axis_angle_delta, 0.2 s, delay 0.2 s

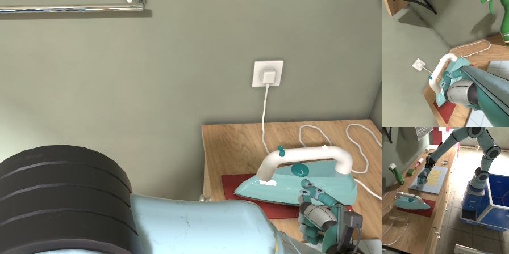R 735 356 134, -60 76 -26, 80 55 -24, 0, tips 39 93 112, 34 127 147, 6 48 76, -12 45 70, -26 44 65. Camera 515 -120 680, 5 80 -60, 100 -6 0

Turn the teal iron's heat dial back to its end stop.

position: 1.8 2.1 -1.5; rotation: 0.88 0.46 0.14 4.2; thumb: 0.1 -0.1 0.0; index: 0.0 0.5 -0.3; middle: 0.0 0.0 0.0; ring: 0.0 0.0 0.0; little: 0.0 0.0 0.0
